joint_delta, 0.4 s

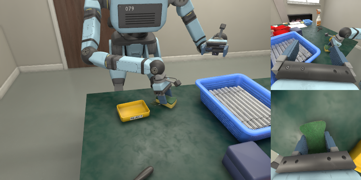R joints 53 9 -66 75 -133 73 11, 665 40 25, 26 27 -93, 72 -69 0, 49. L joints 7 33 -2 119 72 -38 144, 582 295 234, 77 -63 -7, -64 -76 -13, 94. Torso joints 255. Camera 1394 -244 604, -81 14 -57, 16 99 1

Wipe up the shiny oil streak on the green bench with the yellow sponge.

R497534506516513499483498 L501500499500499500501500
